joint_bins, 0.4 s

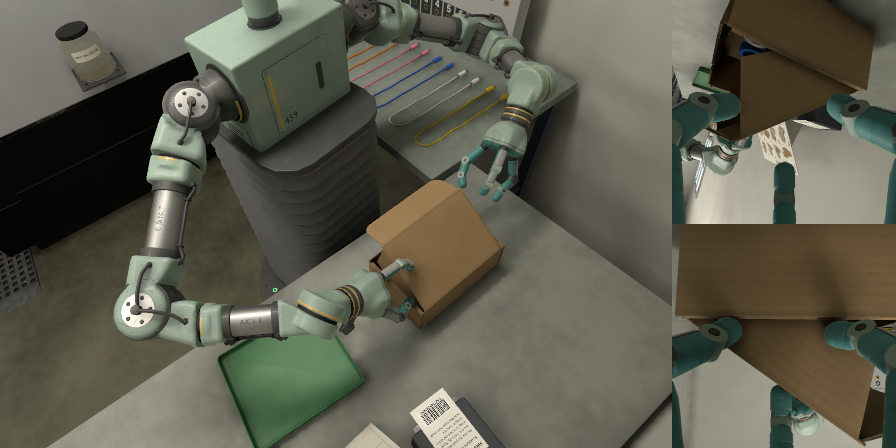R joints 56 52 -71 106 -85 54 52, 464 -100 110, 5 81 -58, -85 35 41, 66, tips 0 -43 146, 34 22 146, -35 17 146. L joints 43 59 -44 111 -96 72 72, 460 177 158, 14 -77 -62, 60 57 -57, 69, tips 0 43 146, 38 -22 147, -35 -20 146. Torso joints 360. Base. Camera 719 -405 869, -49 34 -80, 68 72 -12

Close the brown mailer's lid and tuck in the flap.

125 128 130 125 133 127 122 127 128 128 128 128 128 129 127 131 128 129 132 131 134 130 129 133 128 128 128 128 128 128 128 127 127 128 128 128 128 128
